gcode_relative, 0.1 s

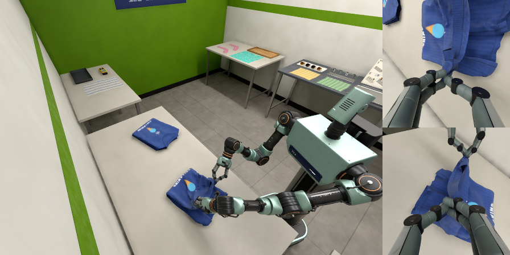R 579 -124 951, 53 43 -73, 82 -48 31, 0, tips 0 -4 143, 12 2 144, -12 8 147. L 735 -4 951, 32 -48 -82, -52 63 -57, 0, tips 0 4 141, 12 -8 145, -12 -7 145. Base. Camera 895 391 1895, -21 -72 -67, -96 29 0

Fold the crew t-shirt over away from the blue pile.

T1 G91 G1 X-2.3 Y3.3 Z-5.5 A0.8 B-0.2 C0.5 S0.0
T2 G91 G1 X-2.3 Y3.2 Z-5.9 A0.3 B0.3 C-0.5 S0.0
